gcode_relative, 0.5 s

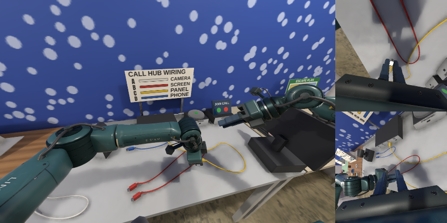R 402 -296 240, 44 59 -67, 21 -80 -57, 24. L 380 -201 80, 10 -32 -94, 94 -27 19, 11. Base. Camera 117 -18 505, 83 -17 -53, -20 -98 0

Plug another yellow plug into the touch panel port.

T1 G91 G1 X3.0 Y32.2 Z-18.5
T2 G91 G1 X28.2 Y11.3 Z14.0 A-6.6 B-10.5 C-13.9 S0.0
